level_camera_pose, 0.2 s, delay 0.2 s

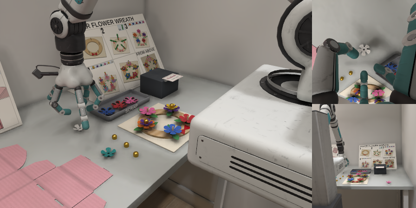R -220 376 694, 0 100 0, 74 0 67, 45, tips 0 -31 133, 113 -36 129, 18 25 133, -18 25 133, -113 -36 129. Base. Camera 442, 1 45 89, 100 -3 0
R445594424500600500574500567045t500500500i500500500m500500500r500500500l500500500 B500500500

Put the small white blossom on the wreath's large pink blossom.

R445607424500600500575500566045
